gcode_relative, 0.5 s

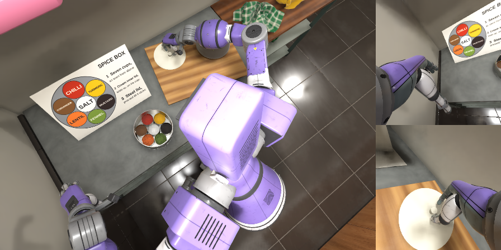R 581 -410 47, 0 0 -100, 100 0 0, 20, tips 15 22 124, 15 71 125, 6 44 74, -10 41 65. L 391 317 325, 0 0 -100, -100 0 0, 96, tips 15 12 123, 21 -106 124, 4 -106 125, -13 -107 122. Base. Camera 180 131 1060, 9 -24 -97, -84 -54 5

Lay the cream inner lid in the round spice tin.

T1 G91 G1 X0.8 Y0.6 Z-12.6 A0.0 B0.0 C0.0 S20.1
T1 M100 (thumb) 0.0 -1.2 1.0
T1 M100 (index) -0.9 4.0 1.0
